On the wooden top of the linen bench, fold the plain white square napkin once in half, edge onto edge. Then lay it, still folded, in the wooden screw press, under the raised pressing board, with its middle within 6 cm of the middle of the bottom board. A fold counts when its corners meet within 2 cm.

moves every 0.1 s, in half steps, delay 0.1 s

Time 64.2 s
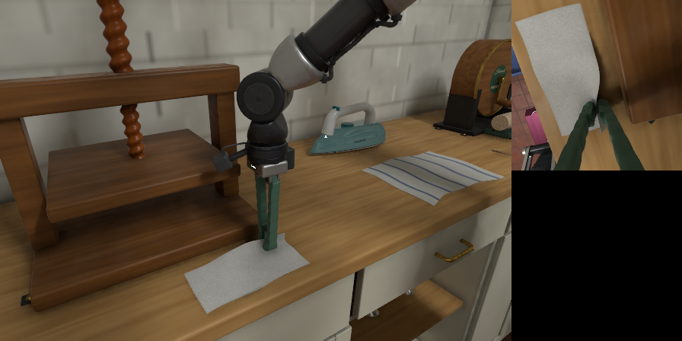C523 R504595375500600500454500589002e575476357

hold
hold
R503500503
hold
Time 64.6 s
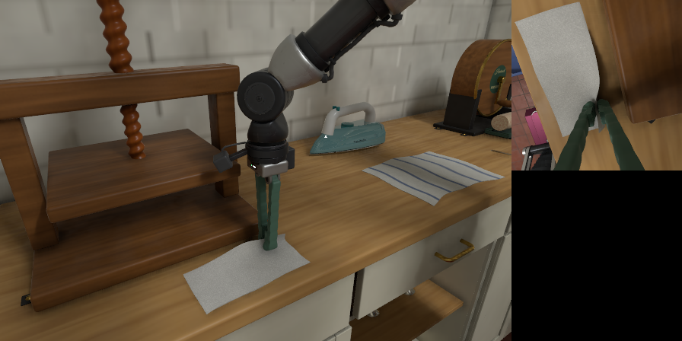C523 R504595375500600500454500589002e575476357

hold
hold
hold
hold
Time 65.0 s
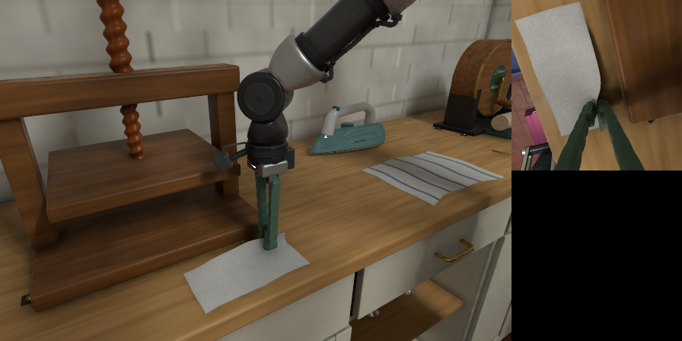C523 R504595375500600500454500589002e575476357

hold
hold
hold
hold
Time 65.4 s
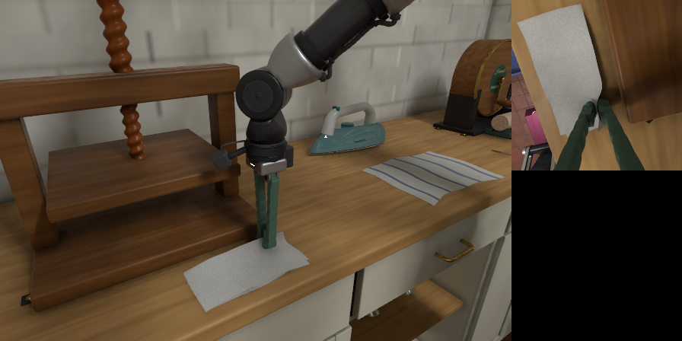C523 R503594375500600500454500589002e575476357

hold
hold
hold
hold
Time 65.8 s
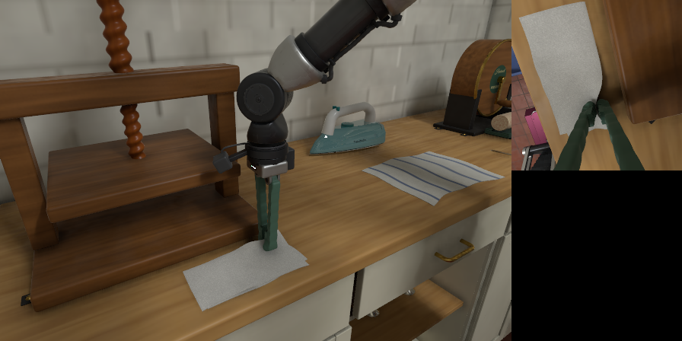C523 R504595375500600500454500589002e575476357

hold
hold
hold
hold
